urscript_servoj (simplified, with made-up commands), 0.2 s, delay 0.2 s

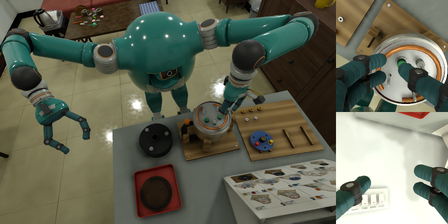R joints 103 131 -59 129 119 -36 -89, 479 -324 322, 75 39 -54, -46 89 0, 50, tips 0 -34 146, 12 33 147, -12 33 147. L joints 129 76 -70 110 -65 102 8, 446 188 250, 0 0 -100, 52 -86 0, 13, tips 0 16 146, 12 -14 146, -12 -14 146. Torso joints 375. Base. Camera 745 -34 784, -54 1 -84, 19 97 -11
right: servoj([1.7962, 2.2915, -1.0363, 2.2586, 2.0849, -0.6271, -1.5587])
right: rq_move(154)
right: set_thumb([0.000, -0.034, 0.146])
right: set_index([0.012, 0.033, 0.147])
right: set_middle([-0.012, 0.033, 0.147])
left: servoj([2.2438, 1.3188, -1.2228, 1.9189, -1.1380, 1.7774, 0.1400])
left: rq_move(228)
left: set_thumb([0.000, 0.016, 0.146])
left: set_index([0.012, -0.014, 0.146])
left: set_middle([-0.012, -0.014, 0.146])
set_torso([0.375])
set_base([0.000, 0.000, 0.0000])

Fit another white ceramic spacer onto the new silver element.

right: servoj([1.7948, 2.2912, -1.0358, 2.2592, 2.0826, -0.6266, -1.5566])
right: rq_move(155)
left: servoj([2.1885, 1.6552, -1.2185, 2.0010, -1.1268, 1.8139, -0.0928])
left: set_index([0.012, -0.015, 0.146])
set_base([0.000, 0.000, -0.0001])
